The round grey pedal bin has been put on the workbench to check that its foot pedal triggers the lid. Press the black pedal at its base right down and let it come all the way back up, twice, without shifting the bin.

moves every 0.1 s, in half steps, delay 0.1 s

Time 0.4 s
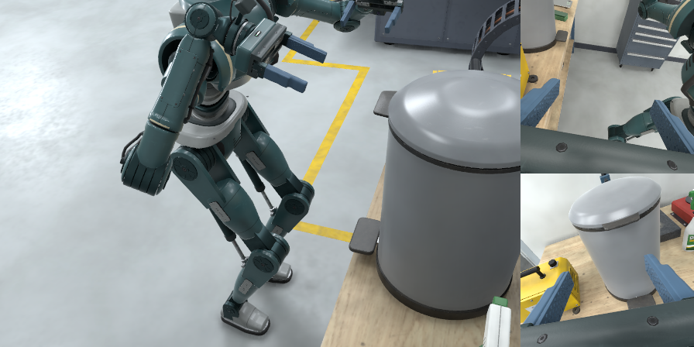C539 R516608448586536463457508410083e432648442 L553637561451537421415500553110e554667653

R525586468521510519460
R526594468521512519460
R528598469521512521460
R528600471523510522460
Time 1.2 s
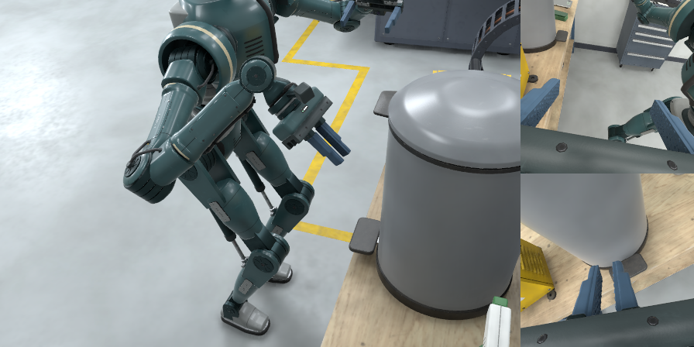C539 R527648436565569468440520422011e432654444 L553637561451537421415500553110e554667653

R529592480521510521500
R528584484521510519500
R524572489521510519500
R521558492519510519500
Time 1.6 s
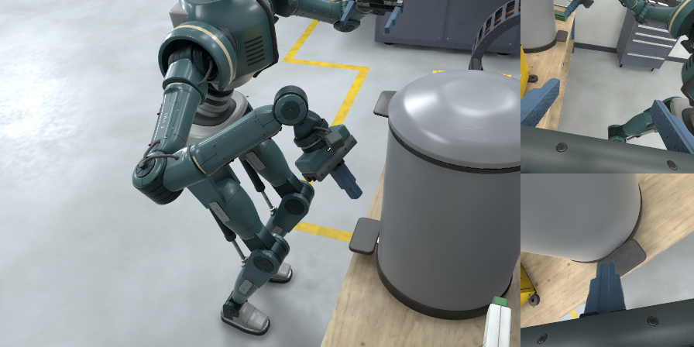C539 R533667432551583476431522431000e437654443 L553637561451537421415500553110e554667653

R516542495516508515500
R511528497512504510500
R505516497506502506500
hold
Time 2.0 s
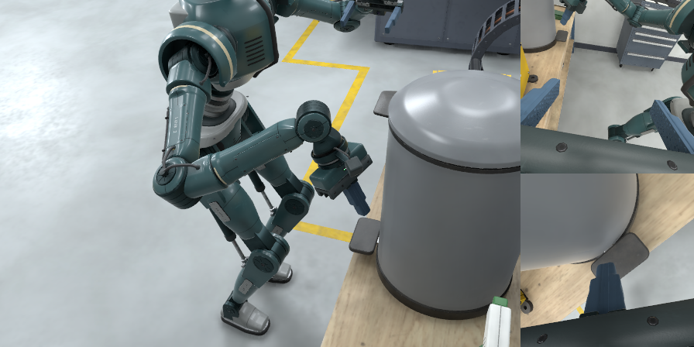C539 R536675431541590483426522436000e446659443 L553637561451537421415500553110e554667653

R500500500
hold
hold
R502512499
R507530496
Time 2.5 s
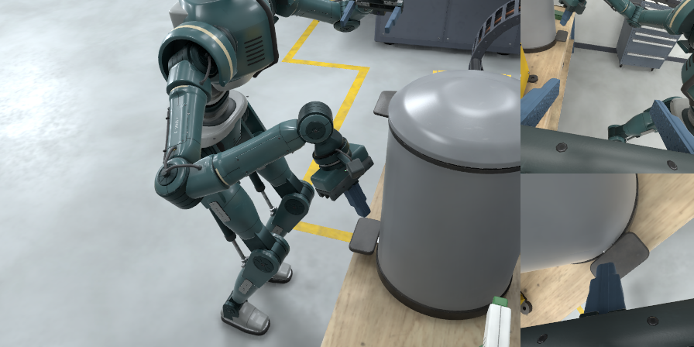C539 R536676431540590484426522437000e446659443 L553637561451537421415500553110e554667653

R512542495
R509544497
R505540497e498518508
R501536498
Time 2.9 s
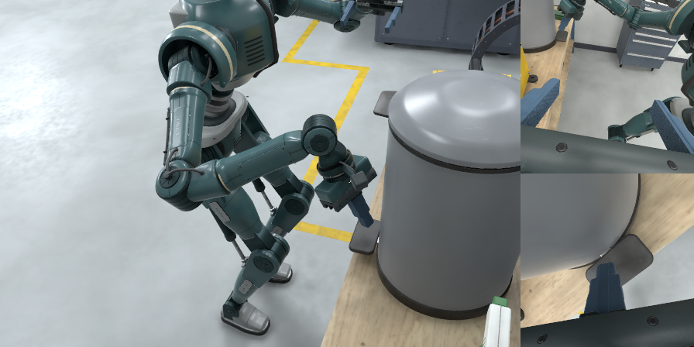C539 R538683430540590484426522437000e446661444 L553637561451537421415500553110e554667653

R500532500
R500530500
R500542500
R500550500
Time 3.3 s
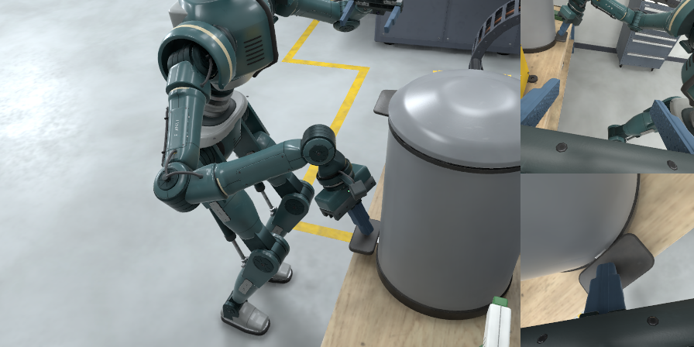C539 R538688430542589483426522436000e445663445 L552637561451537421415500553110e554667653

R500554500
R500554500
R500550500
R500544500
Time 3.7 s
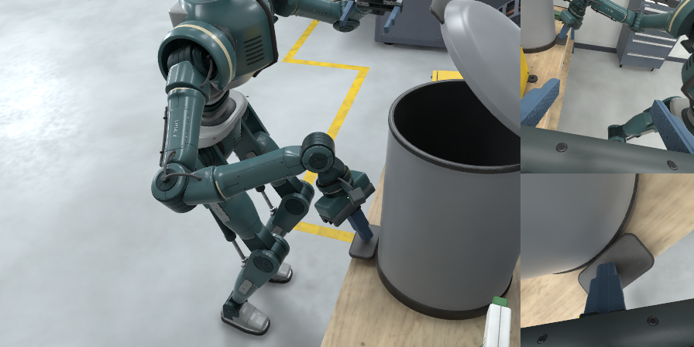C539 R538692430542589483426523436000e443665446 L553637561451537421415500553110e554667653

R500534500
hold
R499528502
hold
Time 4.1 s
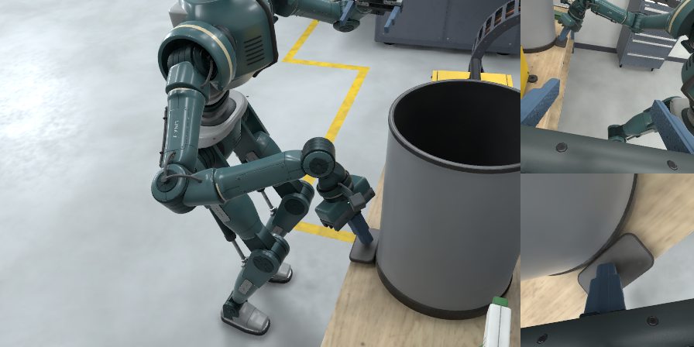C539 R538694430542589483426523436000e443665446 L553637561451537421415500553110e554667653

hold
R499522502
R499512502
R499502502
R499492502
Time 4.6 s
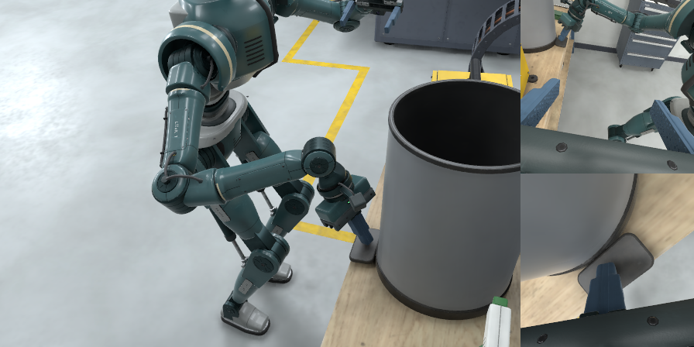C539 R538694430541589483426522436000e443665446 L553637561451537421415500553110e554667653

R499484502
R500478500
R500480500
R500484500
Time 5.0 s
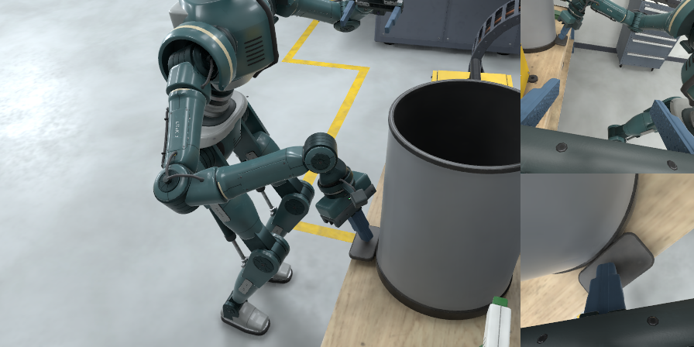C539 R538692430540590484426522437000e444664445 L553637561451537421415500553110e554667653

R500486500
R500486500
R500486500
R500486500
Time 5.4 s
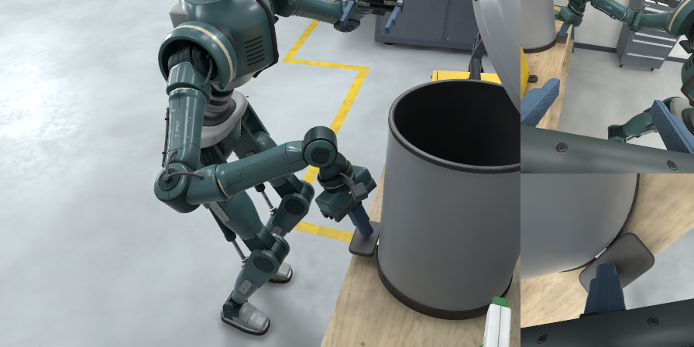C539 R538689430540590484426522437000e445663445 L553637561451537421415500553110e554667653

R501486498
R501486498
R500490500
R500494500
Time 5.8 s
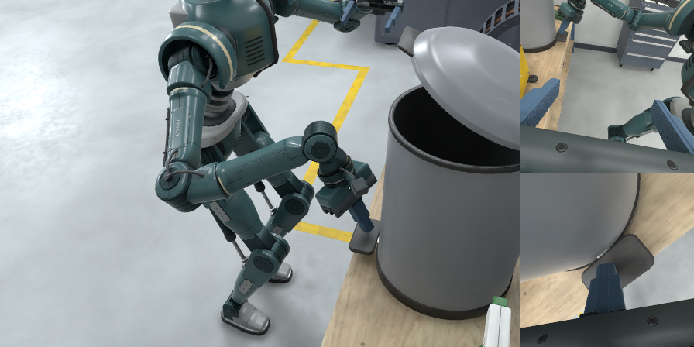C539 R538685430540590484426522437000e446662445 L553637561451537421415500553110e554667653

R500502500
R500512500
R500520500
R500526500
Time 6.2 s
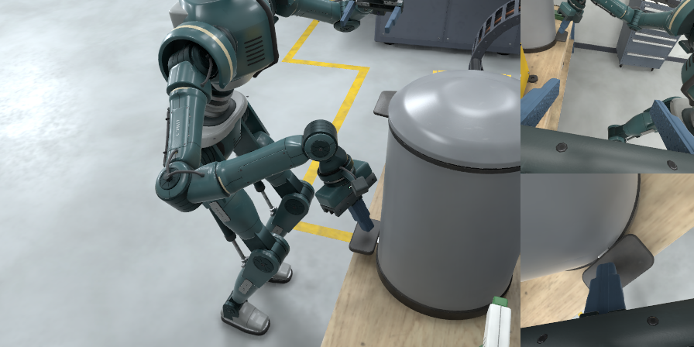C539 R538685430540590484426522437000e446662445 L553637561451537421415500553110e554667653

R500530500
R500536500
R500546500
R502552501
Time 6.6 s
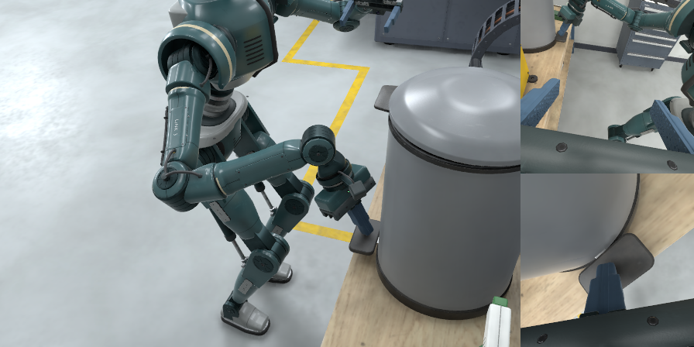C539 R538688430542589483426522436000e444663445 L552637561451537421415500553110e554667653

R502554501
R502552501
R502546501
R500538500
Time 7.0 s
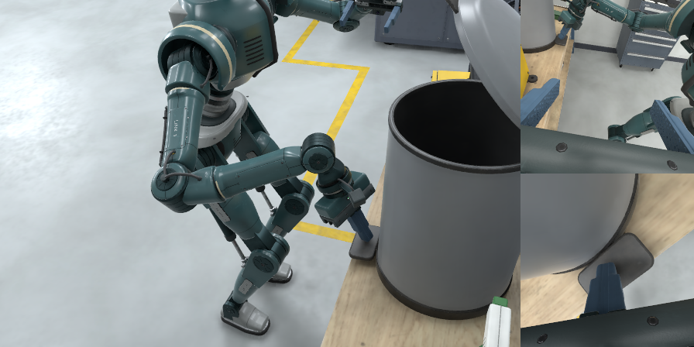C539 R538693430542589483426522436000e443664446 L553637561451537421415500553110e554667653

R500530500
hold
hold
R500518500
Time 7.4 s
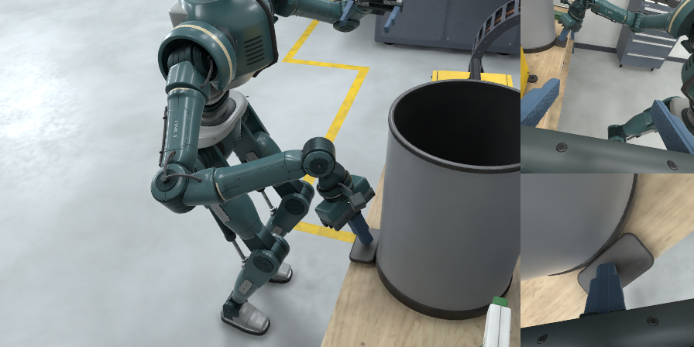C539 R538694430542589483426522436000e443665446 L553637561451537421415500553110e554667653

R500510500
R500500500
R500488500
R500478500
